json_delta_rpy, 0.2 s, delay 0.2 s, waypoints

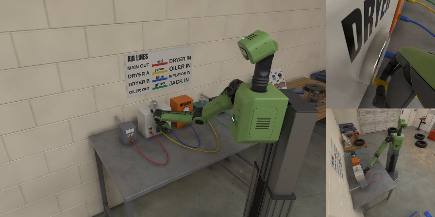R 475 -557 34, 36 -16 -92, -82 -53 -23, 2, tips 17 35 105, 18 58 108, 7 46 63, -10 43 55. Base. Camera 450 934 986, 0 -89 -45, -100 0 0

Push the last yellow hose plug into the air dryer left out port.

{"arm": {"position": {"x": 10.0, "y": -12.0, "z": 4.0}, "rotation": {"roll": -0.5, "pitch": -1.9, "yaw": -0.5}, "grip": 0.00, "thumb": {"thumb_x": 4.0, "thumb_y": 18.6, "thumb_z": -9.8}, "index": {"index_x": 3.7, "index_y": -18.9, "index_z": -12.9}, "middle": {"middle_x": 0.0, "middle_y": 0.0, "middle_z": 0.1}, "ring": {"ring_x": 0.0, "ring_y": 0.9, "ring_z": 0.0}}, "base": {"forward": -0.3, "left": 0.0, "turn_left": 0.1}}
